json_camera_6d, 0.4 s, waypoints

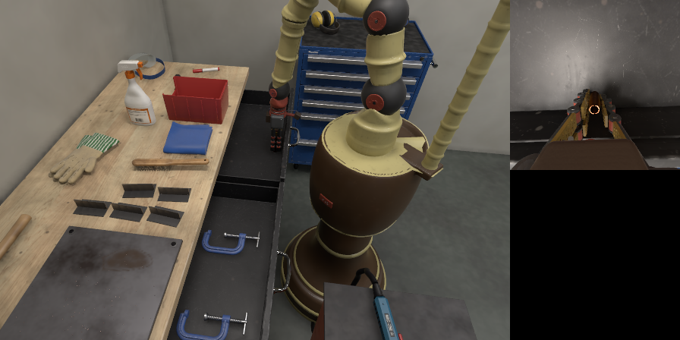R 92 -111 1452, 0 72 70, 13 -69 71, 21. Camera 928, 0 -71 -70
{"arm": {"position": [0.092, -0.111, 1.452], "rotation": [-0.991, -0.095, 0.093, 0.133, -0.693, 0.709], "gripper": 0.021}}

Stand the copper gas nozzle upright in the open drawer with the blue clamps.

{"arm": {"position": [0.092, -0.147, 1.418], "rotation": [-0.991, -0.095, 0.094, 0.133, -0.692, 0.709], "gripper": 0.000}}
